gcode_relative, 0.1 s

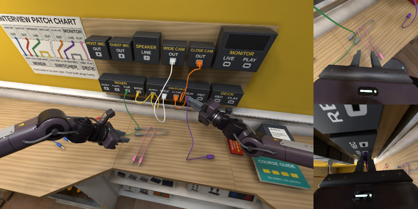R 584 -177 235, 78 63 0, 0 0 -100, 11. L 473 126 132, 36 -51 -78, -82 -57 0, 30. Base. Head -2 44. Camera 133 -4 657, 72 -3 -69, -4 -100 0

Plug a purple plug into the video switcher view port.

T1 G91 G1 X0.9 Y-0.3 Z0.1 A0.0 B0.0 C0.0 S0.0
